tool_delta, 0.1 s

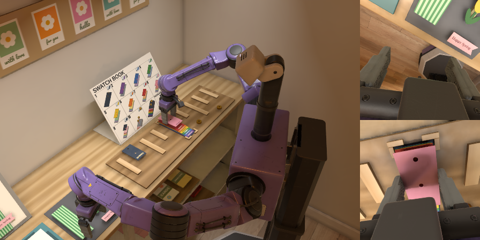R -59 1098 1315, 0 100 0, 59 0 81, 57. L -297 1027 676, 0 100 0, 28 0 96, 94. Camera 1150, 0 65 76, 100 0 0

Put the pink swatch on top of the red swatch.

R500498501501500500490 L500500500
